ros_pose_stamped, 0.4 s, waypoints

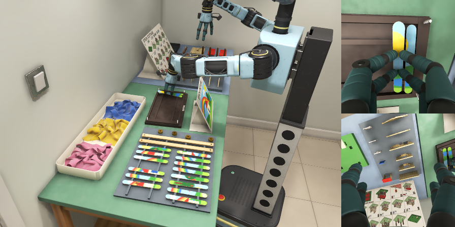R 495 -254 320, 0 0 -100, 0 100 0, 112, tips 19 -66 131, 19 66 131, -19 66 131, -19 -66 131. L 572 45 50, 18 -4 -98, 34 -93 10, 1, tips 18 9 129, 19 -8 129, -19 -9 130, -19 9 130. Base. Camera -69 1231 798, 39 -74 -56, -88 -48 2
right_pose: {position: {x: 0.4954, y: -0.2536, z: 0.3204}, orientation: {x: 0.000, y: -1.000, z: 0.000, w: 0.001}}
right_gripper: {position: 0.1117}
right_thumb: {thumb_x: 0.0186, thumb_y: -0.0658, thumb_z: 0.1312}
right_index: {index_x: 0.0186, index_y: 0.0657, index_z: 0.1312}
right_middle: {middle_x: -0.0186, middle_y: 0.0657, middle_z: 0.1312}
right_ring: {ring_x: -0.0186, ring_y: -0.0657, ring_z: 0.1312}
left_pose: {position: {x: 0.5716, y: 0.0453, z: 0.0496}, orientation: {x: 0.980, y: 0.178, z: 0.087, w: 0.036}}
left_gripper: {position: 0.0012}
left_thumb: {thumb_x: 0.0185, thumb_y: 0.0090, thumb_z: 0.1291}
left_index: {index_x: 0.0186, index_y: -0.0084, index_z: 0.1295}
left_middle: {middle_x: -0.0186, middle_y: -0.0086, middle_z: 0.1296}
left_ring: {ring_x: -0.0186, ring_y: 0.0086, ring_z: 0.1301}
base: {forward: 0.0000, left: 0.0000, turn_left: 0.000}

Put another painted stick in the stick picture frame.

right_pose: {position: {x: 0.4954, y: -0.2537, z: 0.3204}, orientation: {x: 0.000, y: -1.000, z: 0.000, w: 0.001}}
left_pose: {position: {x: 0.5672, y: 0.0450, z: 0.0454}, orientation: {x: 0.978, y: 0.181, z: 0.070, w: 0.074}}
left_gripper: {position: 0.0000}
left_thumb: {thumb_x: 0.0185, thumb_y: -0.0029, thumb_z: 0.1233}
left_index: {index_x: 0.0186, index_y: 0.0105, index_z: 0.1185}
left_middle: {middle_x: -0.0186, middle_y: 0.0114, middle_z: 0.1185}
left_ring: {ring_x: -0.0186, ring_y: -0.0133, ring_z: 0.1180}
base: {forward: 0.0001, left: 0.0000, turn_left: 0.000}
